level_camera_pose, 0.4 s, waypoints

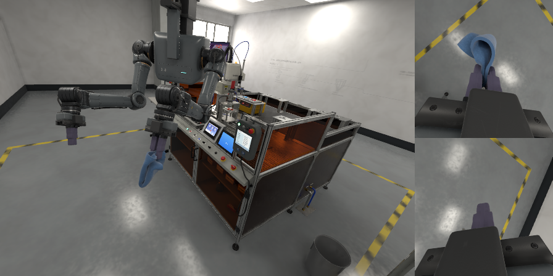R -550 410 665, 15 86 -48, -32 -42 -85, 0. L -144 333 506, -12 90 -42, -96 1 29, 12. Base. Camera 777, 4 44 89, 99 -10 0
R363603416515586452468458415000 L464583376488590458404501529012 B500500500

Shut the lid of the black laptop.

L464583376488590458404501529007 B495494497
